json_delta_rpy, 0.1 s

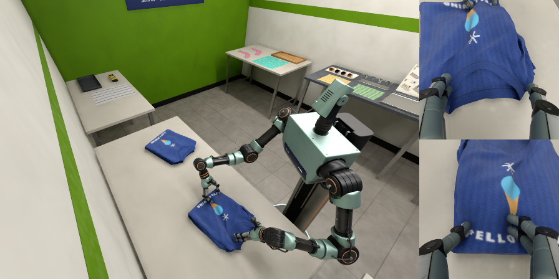R 551 -40 826, -29 48 -83, 79 61 8, 63, tips 0 -41 146, 12 39 147, -12 39 147. L 417 202 846, 26 -53 -81, -93 -37 -6, 126, tips 0 76 145, 12 -73 147, -12 -74 147. Base. Camera 686 605 1895, -12 -74 -67, -99 17 0

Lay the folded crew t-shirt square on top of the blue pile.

{"right": {"grip": 0.51}, "left": {"position": {"x": 8.6, "y": -0.7, "z": 4.9}, "rotation": {"roll": 0.9, "pitch": -1.1, "yaw": -2.4}, "grip": 0.96}}
